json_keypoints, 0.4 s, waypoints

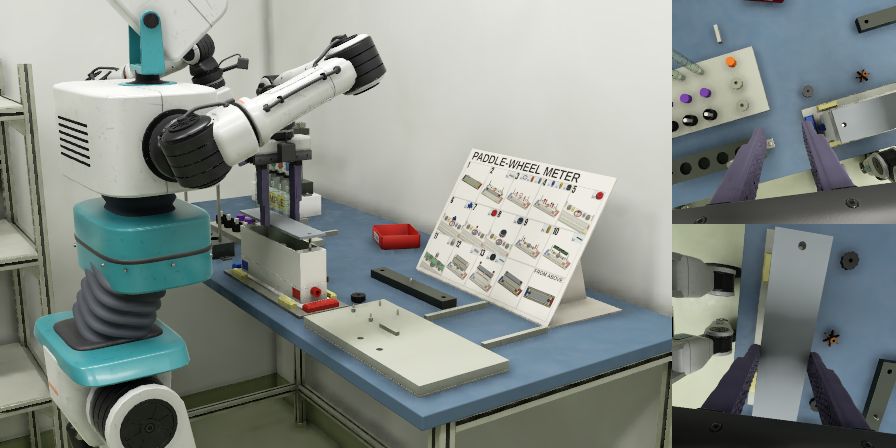R 353 44 156, 0 0 -100, 100 -3 0, 57. L 373 263 249, 33 -6 -94, -18 -98 0, 44. Base. Camera -457 -1385 550, 54 81 -24, 83 -55 -1
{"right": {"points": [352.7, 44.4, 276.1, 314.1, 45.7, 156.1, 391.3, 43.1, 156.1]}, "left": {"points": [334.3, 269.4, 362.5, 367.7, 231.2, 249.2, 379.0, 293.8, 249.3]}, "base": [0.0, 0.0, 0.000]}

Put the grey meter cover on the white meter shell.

{"right": {"points": [352.8, 43.1, 268.1, 319.2, 44.4, 148.1, 386.5, 42.0, 148.1]}, "left": {"points": [334.3, 269.3, 362.8, 367.7, 231.2, 249.4, 379.0, 293.8, 249.6]}}
